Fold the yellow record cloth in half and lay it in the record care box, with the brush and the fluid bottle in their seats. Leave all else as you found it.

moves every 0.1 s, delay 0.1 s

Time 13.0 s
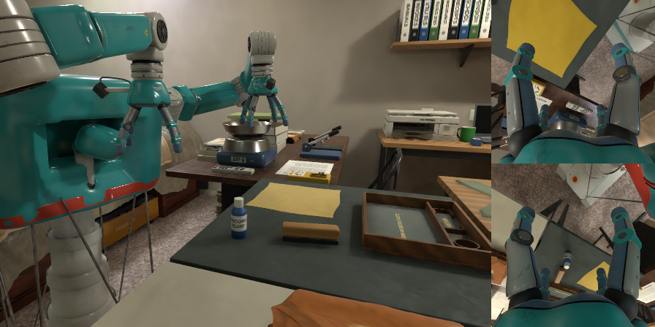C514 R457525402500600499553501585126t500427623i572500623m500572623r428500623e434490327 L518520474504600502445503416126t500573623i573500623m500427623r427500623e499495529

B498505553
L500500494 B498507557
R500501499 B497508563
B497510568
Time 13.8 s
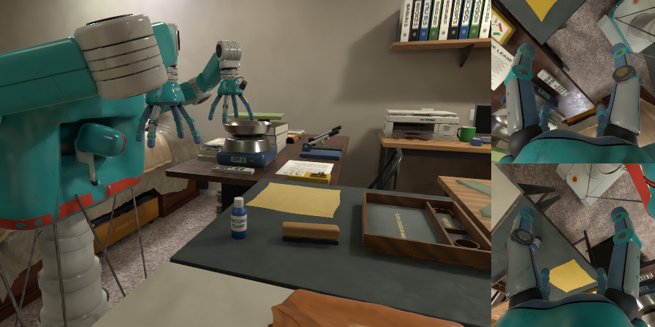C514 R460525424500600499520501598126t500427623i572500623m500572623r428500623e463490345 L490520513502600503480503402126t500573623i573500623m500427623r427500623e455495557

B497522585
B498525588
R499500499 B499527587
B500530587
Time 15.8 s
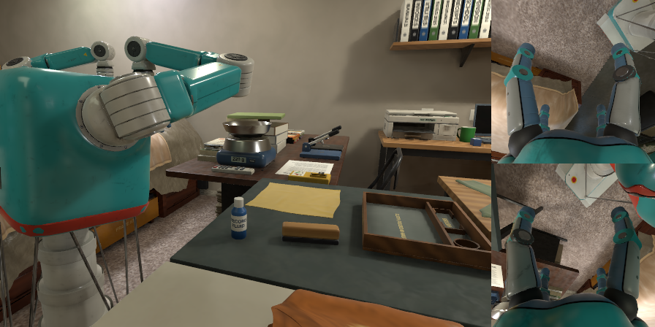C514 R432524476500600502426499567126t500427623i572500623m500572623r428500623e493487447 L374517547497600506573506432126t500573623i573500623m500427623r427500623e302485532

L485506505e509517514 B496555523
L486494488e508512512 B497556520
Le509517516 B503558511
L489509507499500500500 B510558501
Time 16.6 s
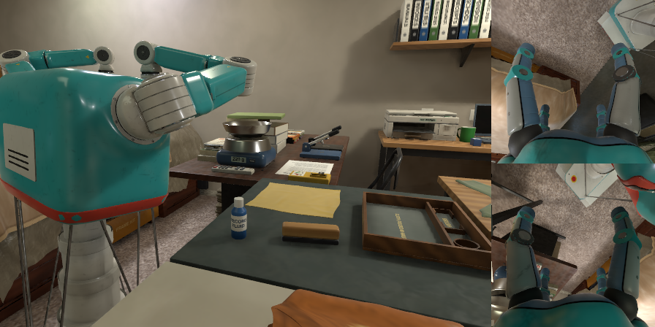C514 R435525491501600500422501562126t500427623i572500623m500572623r428500623e496486462 L371520559496600503577505437126t500573623i573500623m500427623r427500623e299478527

B558555487
B560555485
L504504510 B560554477
L514508515e508523518 B555553476
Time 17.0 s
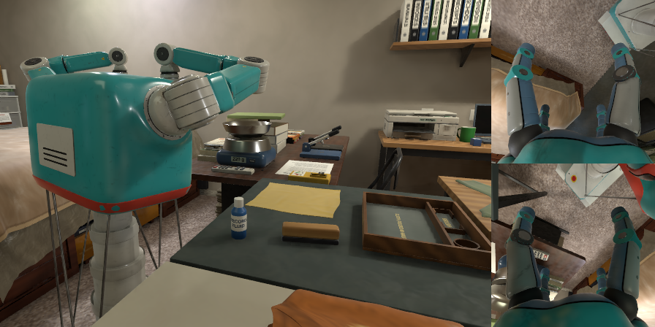C514 R448524509502600501421501561126t500427623i572500623m500572623r428500623e512487484 L380519576498600505579505438126t500573623i573500623m500427623r427500623e314482549

L506501502e506521514 B547552476
L497495492501500498500e505515510 B538552475
L498496494 B525551475
B511551475
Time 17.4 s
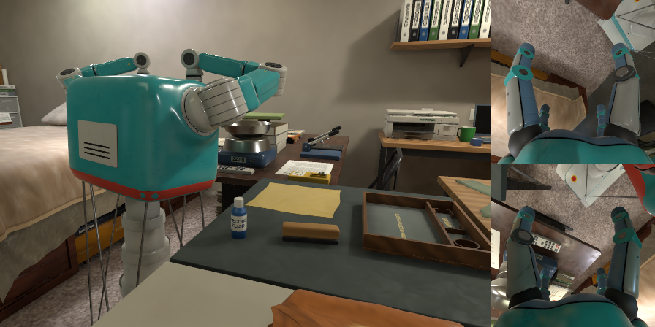C514 R461525526501600500421501561126t500427623i572500623m500572623r428500623e525488500 L395520593498600504579504439126t500573623i573500623m500427623r427500623e329489571

L503501502
hold
hold
hold
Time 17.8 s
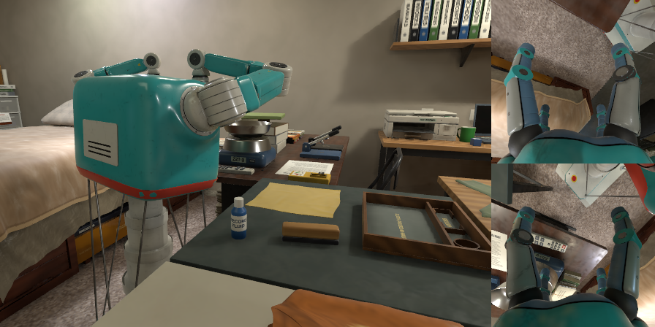C514 R466525527501600500424501565126t500427623i572500623m500572623r428500623e529488498 L404520597498600504575504434126t500573623i573500623m500427623r427500623e338491581

L499499500
hold
hold
hold
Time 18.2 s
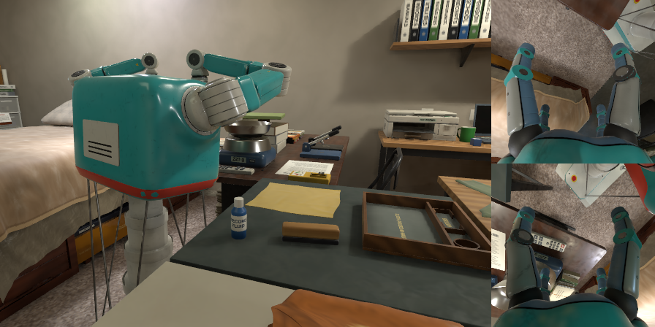C514 R465525528501600500423501564126t500427623i572500623m500572623r428500623e529488499 L401520597498600504576504435126t500573623i573500623m500427623r427500623e336491579

hold
B500500500
B507500500
B519500505
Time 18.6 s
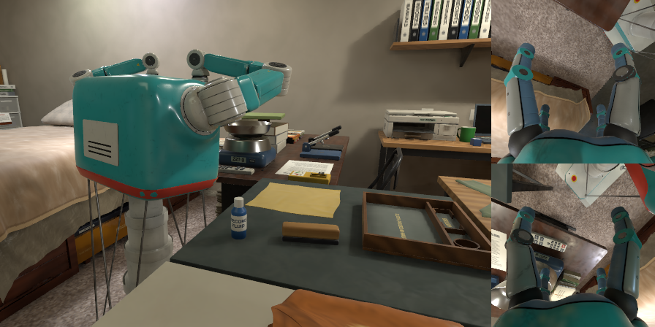C514 R466525528501600500424501565126t500427623i572500623m500572623r428500623e529489499 L404520598499600504575503434126t500573623i573500623m500427623r427500623e337491580

B528501503
B530500484
B521500483
B509500484
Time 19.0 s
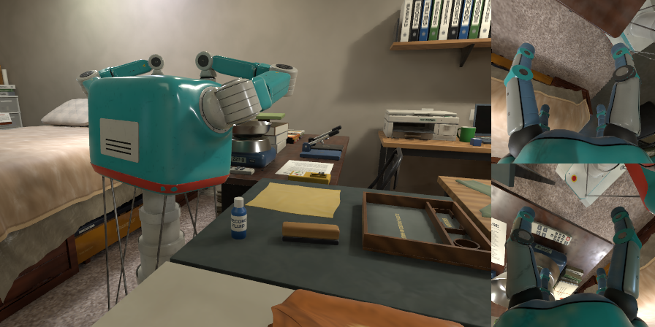C514 R472526539501600499422501562126t500427623i572500623m500572623r428500623e535489511 L408521607498600503577504437126t500573623i573500623m500427623r427500623e341491585

B501499487
B499499486
B499498478
B499498470
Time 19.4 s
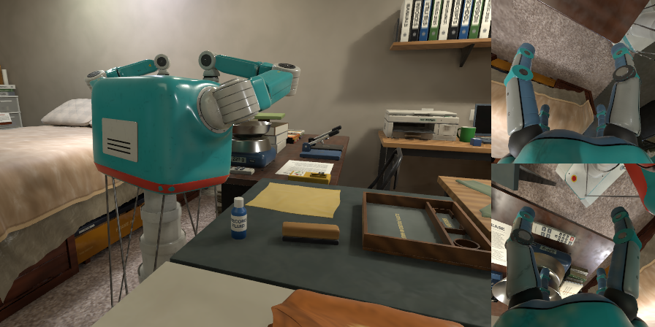C514 R475525538501600500425501566126t500427623i572500623m500572623r428500623e538488509 L413520609498600504574504433126t500573623i573500623m500427623r427500623e346491591

R500499499 L500499500 B499497463
B499496456
L501498500 B498495449
B498493442
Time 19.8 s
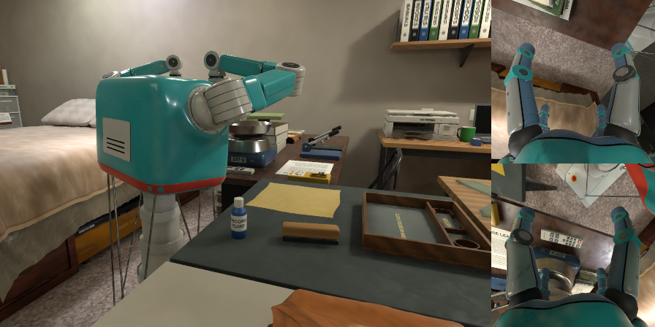C514 R480525534501600500433501574126t500427623i572500623m500572623r428500623e540489499 L427520612499600504566503425126t500573623i573500623m500427623r427500623e358491601

L500499499 B499492436
L501499499 B499490430
R501499500 B498488424
B498486420
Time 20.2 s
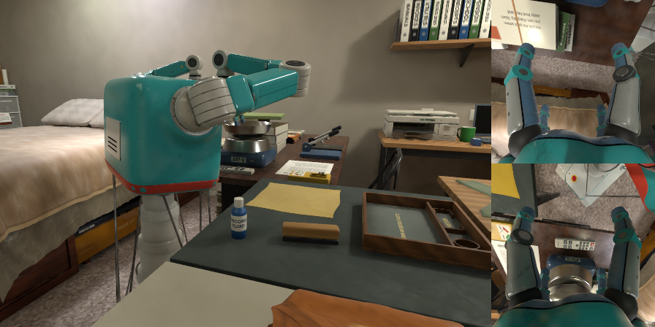C514 R489525526501600499448501585126t500427623i572500623m500572623r428500623e540489482 L451521612499600504552503414126t500573623i573500623m500427623r427500623e380491614

R500498499 B499484418
B499482415
L501499500 B499480415
B499477418
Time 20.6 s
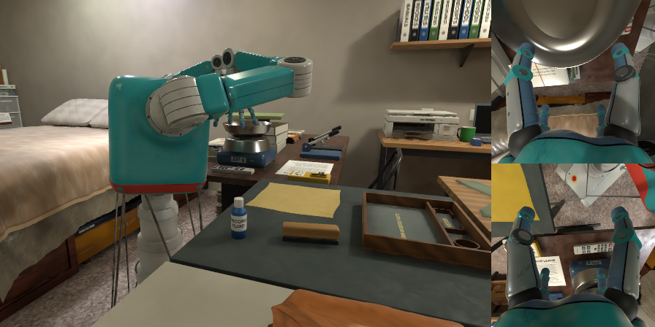C514 R498525514501600499470501595126t500427623i572500623m500572623r428500623e537489458 L482520606500600504529503404126t500573623i573500623m500427623r427500623e413492626

B499474421
B499472423
B498469427
L499498500 B498466431
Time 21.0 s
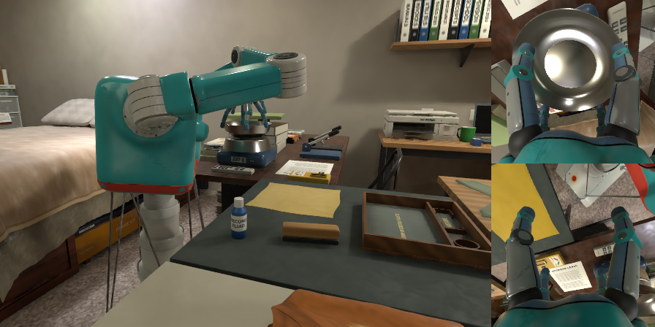C514 R505525500500600499495501600126t500427623i572500623m500572623r428500623e529489436 L514521593501600504504503400126t500573623i573500623m500427623r427500623e452492629

B498464432
R500499499 B497462435
B497459440
B497457444
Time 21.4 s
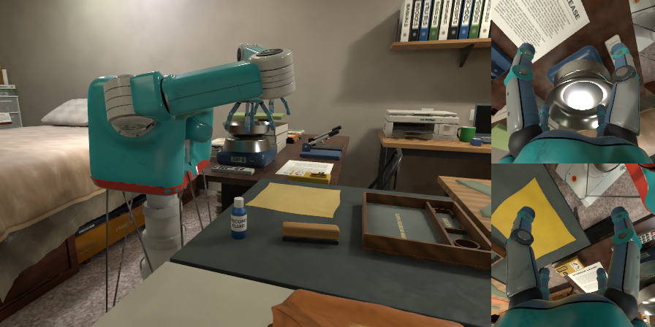C514 R509525487500600499515501599126t500427623i572500623m500572623r428500623e519489419 L536520577502600503484504401126t500573623i573500623m500427623r427500623e484492625

L500499499 B497455453
B496453462
B496451468
B496449474
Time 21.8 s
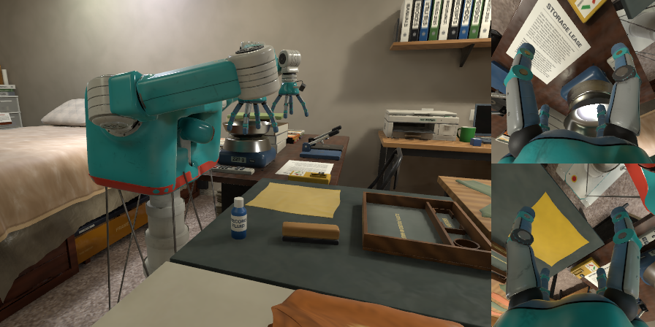C514 R510525477500600499530501595126t500427623i572500623m500572623r428500623e509489408 L551521562502600503469504405126t500573623i573500623m500427623r427500623e509492616

B495448480
L499498501 B495447485
B495447482
hold
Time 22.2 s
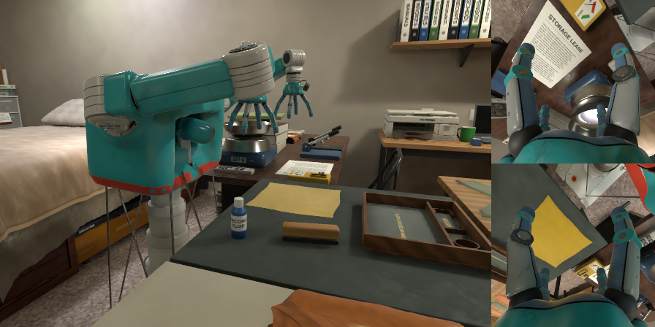C514 R510525475500600499534501594126t500427623i572500623m500572623r428500623e506489405 L554520558503600503465503406126t500573623i573500623m500427623r427500623e514491614

L500500500
hold
hold
hold
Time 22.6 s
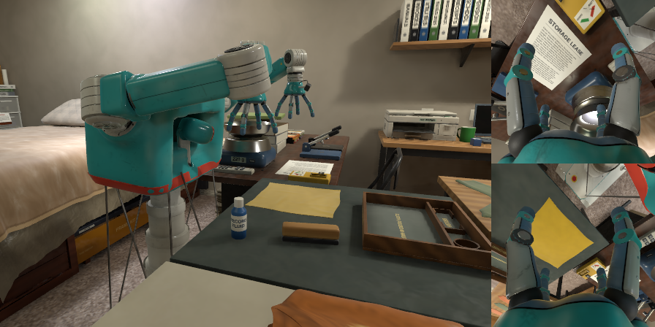C514 R510525474500600499536501593126t500427623i572500623m500572623r428500623e504489404 L555520557503600503464504407126t500573623i573500623m500427623r427500623e516491613

hold
hold
hold
hold
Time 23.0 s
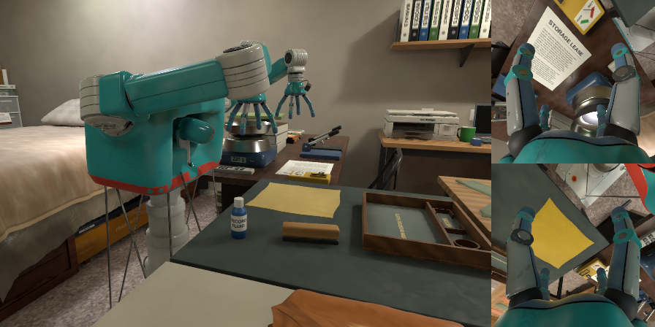C514 R510525474500600499536501593126t500427623i572500623m500572623r428500623e503489404 L555520556503600503463503407126t500573623i573500623m500427623r427500623e517491612

hold
Ri502500499r498500499 B500500500
Ri508500496r492500496
Ri516500491r484500491
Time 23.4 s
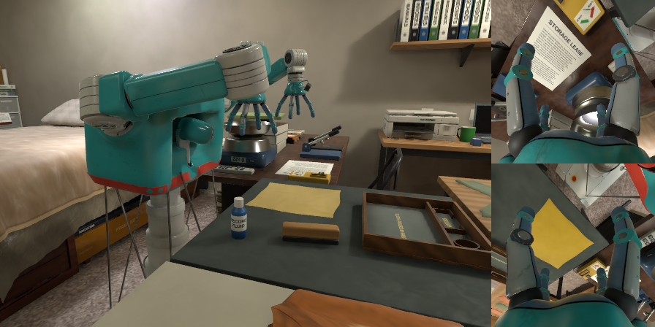C514 R509525474500600499536501593126t500427623i573500623m500572623r427500623e503489404 L555521556503600503463504407126t500573623i573500623m500427623r427500623e517491612

Ri516500491r484500491
hold
Ri510500493r490500493 L499499501
Ri507500494r493500494
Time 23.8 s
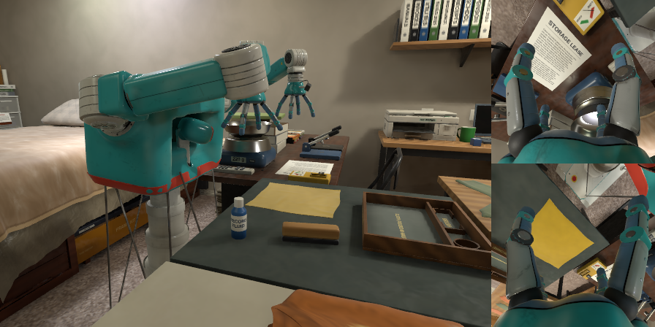C514 R509525474500600499536501593126t500427623i590500614m500572623r410500614e503489404 L555521556503600503463503407126t500573623i573500623m500427623r427500623e518491612

R499498501
Ri502500498r498500498
Ri503500497r497500497 Li501500499r499500499
Li508500497r492500497
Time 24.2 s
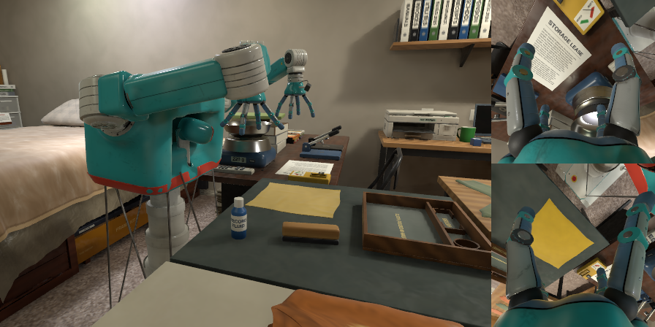C514 R509525474500600499536501593126t500427623i593500611m500572623r407500611e503489404 L555521556503600503463503407126t500573623i573500623m500427623r427500623e517491612

Li514500493r486500493
Li513500493r487500493
Li516500488r484500488
hold
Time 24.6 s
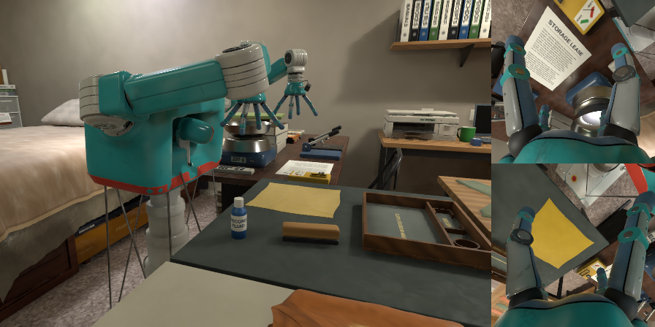C514 R509525474500600499536501593126t500427623i593500611m500572623r407500611e503489404 L555521556503600503463504407126t500573623i586500617m500427623r414500617e517491612

hold
hold
L500498499
R500499499t500509500i503500497m500492500r497500497 L500498498t500491500m500508500
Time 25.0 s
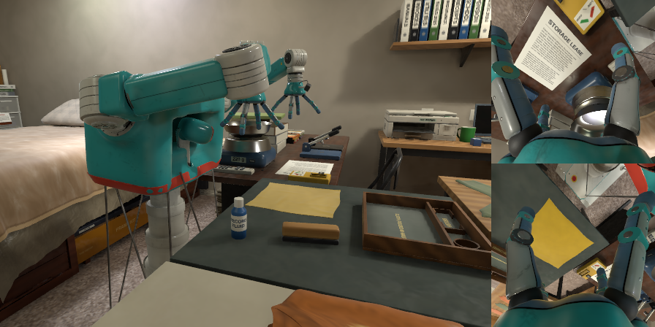C514 R509525474500600499536501593126t500427623i593500611m500572623r407500611e503489404 L555521556503600503463504407126t500573623i596500609m500427623r404500609e517491612

R501499498500499500500t500512500m500488500e498494497 L500498497500499500500t500488500m500512500
R502499496500498500500t500511500m500489500e497492495 L499499494500498500500t500489500m500511500e504500497
R503498494500496500500t500508499m500490499e497493493 L499499490500496500500t500492499m500510499e508501495
R505499492500494500500t500506500i503500497m500490500r497500497e497493491 L499499485500494500500t500494500m500511500e514504492
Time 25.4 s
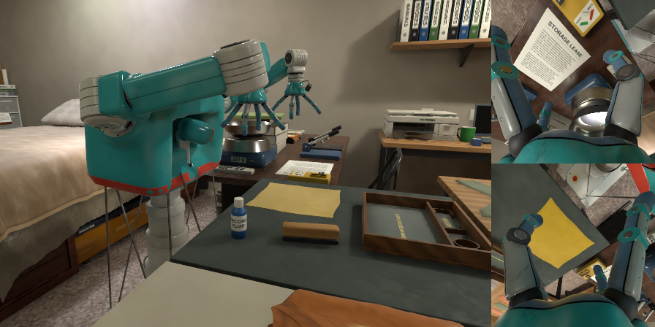C514 R510526473500600499534501594107t500440623i593500611m500560624r407500611e502487403 L555521554502600503465504406108t500561623i596500608m500439623r404500608e519492611

R507500490500493500500t500505500m500489500e495490489 L500500482500493500500t500494500m500511500e517505489
R509501487500492500500t500506500m500488500e495493488 L500500479500492500500t500494500m500512500e518503487
R509501485500490500500t500507500m500489500 L498500475499490500500t500493500m500512500e520502483
R510501484500488500500t500507500m500489500 L498501471499488499500t500493500m500512500e520500482
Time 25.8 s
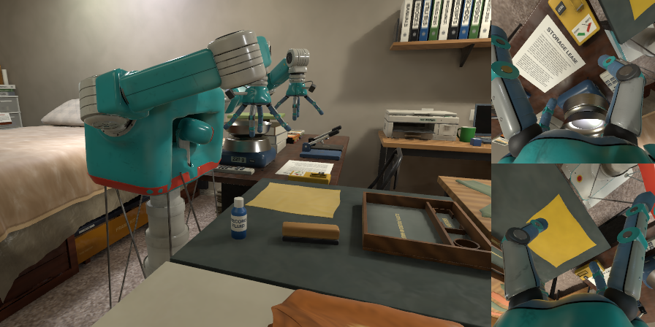C514 R514526468500600499523501597087t500447623i593500612m500547623r407500612e501484399 L555521546502600503476503403087t500553623i596500608m500453623r404500608e526494607

R511503483500487500500t500508500m500489500 L498503469499487500500t500493500m500511500e520497480
R512503482500486500500t500508500m500495500 L499504467499486500500t500492500m500505500e520494478
R513505481500485500500t500507500m500495500 L499505467499485500500t500492500m500504500e518492477
R512507481500485500500t500510500 L499506468500484500500t500490500e518495476
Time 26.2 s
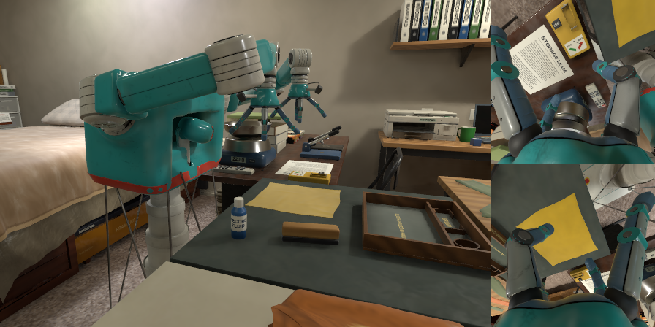C514 R519528460500600499503501600068t500457623i593500612m500538623r407500612e500486393 L555523532502600502496502400067t500544623i596500608m500463623r404500608e535492598

R512508481500484500500t500509498i503500498m500485496r497500498 L500507467500483500500t500492498i499500501m500515496r501500501e519499474
R512508482500483499500t500502500i504500497m500499500r496500497 L500508467499483500500t500497500i501500500m500501500r499500500e516496475
R512510483500482499500t500506499i503500497m500493498r497500497 L499511468499482500500t500493499i500500501m500509498r500500501e514497476
R511511484500482500500t500500501m500506501 L498512471499482499500t500499501m500494502
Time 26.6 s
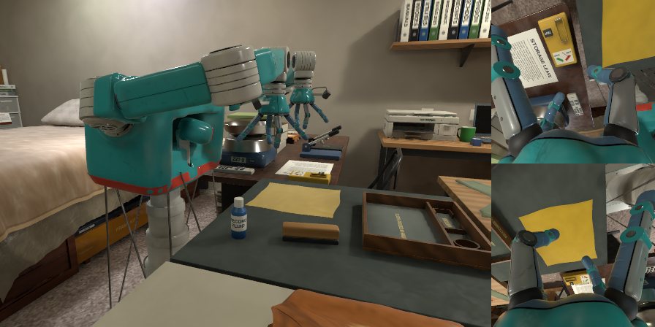C514 R525533452500600500479500598053t500464623i595500610m500530622r405500610e498491387 L555528518501600502521502402052t500535623i596500608m500470622r404500608e542491587

R509512486500482500500i502500498m500504501r498500498 L498514473499482499500i499500500m500495501r501500500
R508513487500482500500 L498516474499482500500m500494501
R508514489500482500500 L497518476499482500500i502500498r498500498
R508516490500482500500 L497518478499482500500t500501500
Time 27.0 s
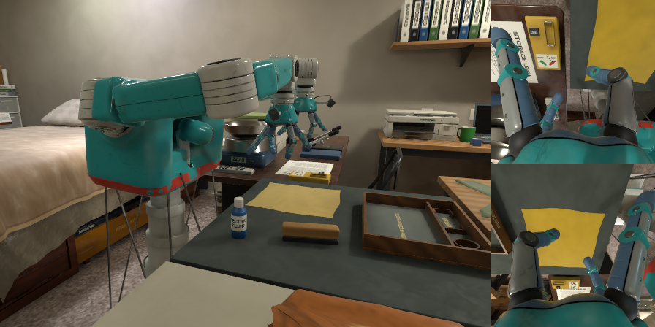C514 R529539446500600500453500588055t500465623i594500610m500534623r406500610e497497383 L555535506500600502546502411055t500534623i593500611m500466623r407500611e548493577

R506516492500482499500 L498518480499482500500
R504515493500483499500 L498518482499483500500
R504515495500484500500 L498519485499484500500
R504515497500485500500 L498519488499485499500
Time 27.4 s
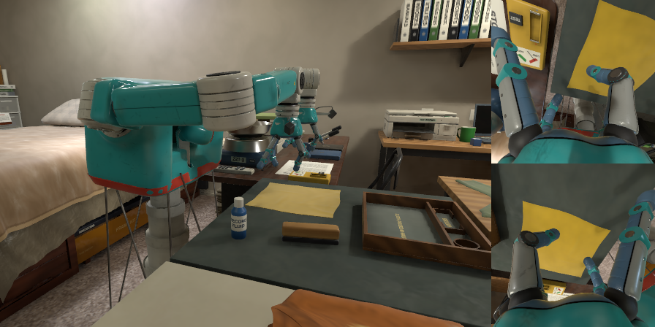C514 R532546443500600500432500573056t500465623i595500610m500534623r405500610e496502380 L554543498500600501567501426056t500535623i595500610m500465623r405500610e552497570

R502515498500486500500e499506499 L498518490500485500500
R501515497499487500500 L498517491500486500500
R502513498500488499500 L498516492499488500500
R501514500500489500500 L498516495499490500500
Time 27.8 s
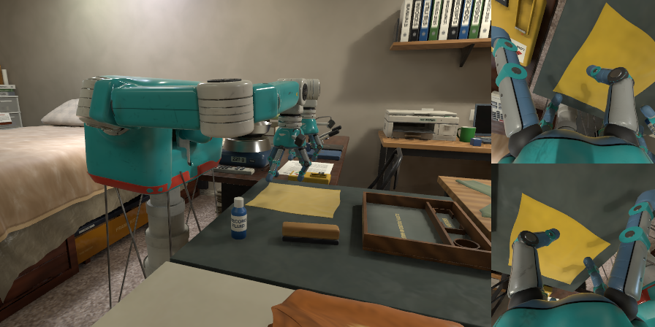C514 R533553441500600500419500558056t500465623i595500610m500534623r405500610e496505380 L553552493500600501582501442056t500535623i595500610m500465623r405500610e553500565

R501511500500490500500 L499514496500491500500
R500509500500492500500 L499512497500492500500
R500507500500494500500 L498509498500494499500
R500505501500496500500 L498506499500496499500
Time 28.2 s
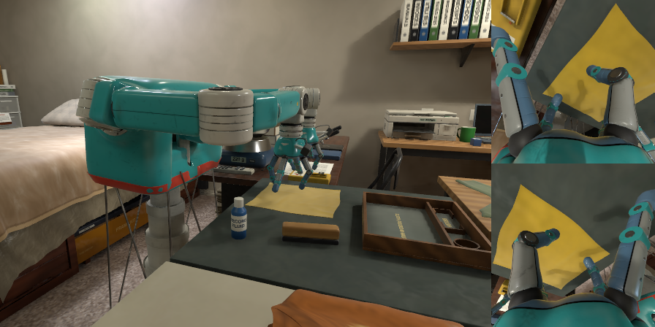C514 R534558441500600500411500546056t500465623i595500610m500534623r405500610e496508380 L553558491500600500588500453056t500535623i595500610m500465623r405500610e554504564

R500502501500498499500 L498504499500497500500
R500500501500499499500 L499502500
R499499500500499500500
R499499500
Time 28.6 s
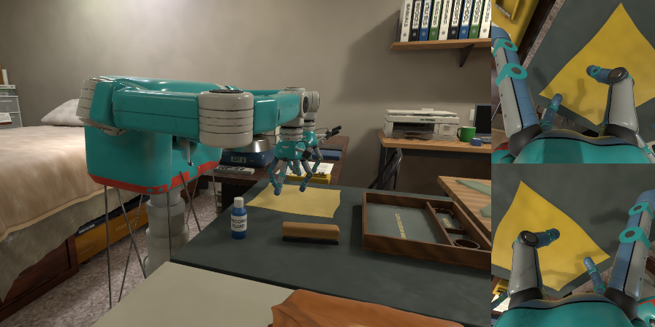C514 R534560442500600500410500543056t500465623i595500610m500534623r405500610e496509380 L553560491500600500590500457056t500535623i595500610m500465623r405500610e554505563

hold
hold
hold
hold
R499497500 L499497500
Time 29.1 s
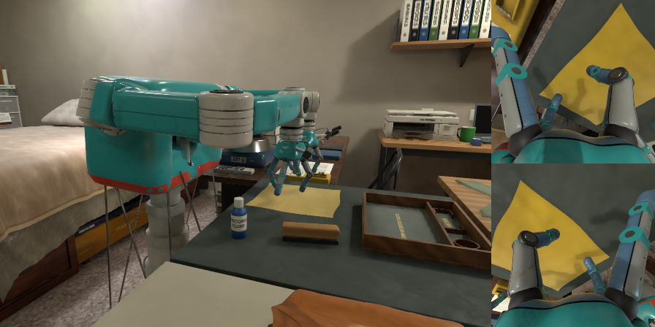C514 R534560442500600500410500543056t500465623i595500610m500534623r405500610e496509380 L553560491500600500590500456056t500535623i595500610m500465623r405500610e554505563

hold
hold
hold
R499501501 L499501501
R499504501 L499504500
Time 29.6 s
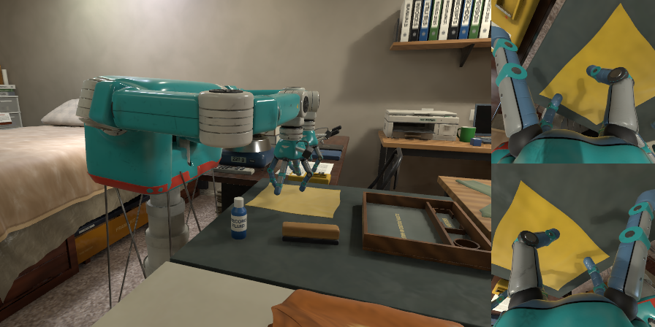C514 R534559441500600500410500543056t500465623i595500610m500534623r405500610e496509380 L553560491500600500590500456056t500535623i595500610m500465623r405500610e554505563

R499509501500501500500 L499508500
R499512500 L500512500
R499515500500501500500 L500515500499501499500
R499517501 L500517499
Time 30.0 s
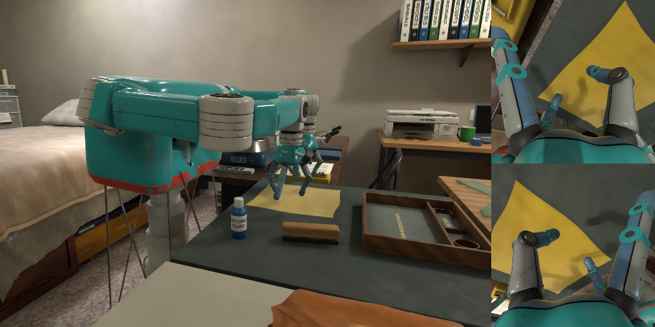C514 R534563442500600500410500544056t500465623i595500610m500534623r405500610e496511380 L553563491500600500590500457056t500535623i595500610m500465623r405500610e554507563

R499516501 L500517500500501500500
R499514501500501500500 L501514500
R499509501 L500510500
R499505500 L499506500
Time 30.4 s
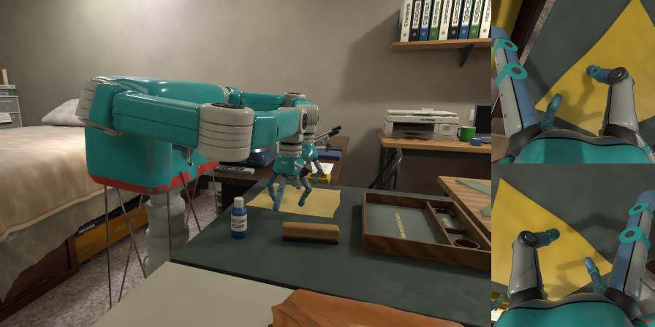C514 R534571442500600500411500545056t500465623i595500610m500534623r405500610e496516380 L554571491500600500589500455056t500535623i595500610m500465623r405500610e554511563

R499502500 L499502500
hold
hold
hold
